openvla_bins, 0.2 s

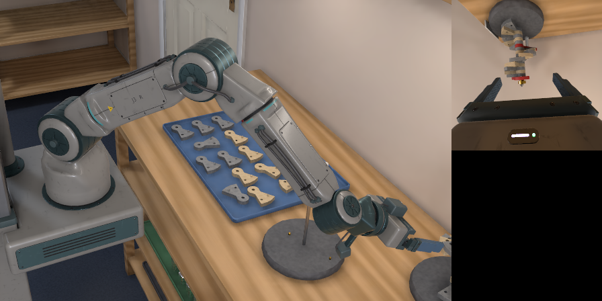R 386 155 1246, 82 19 54, -37 -53 76, 110. Base. Camera 1024, 3 -83 -56

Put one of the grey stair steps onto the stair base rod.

108 114 123 123 121 142 255 128 128 128
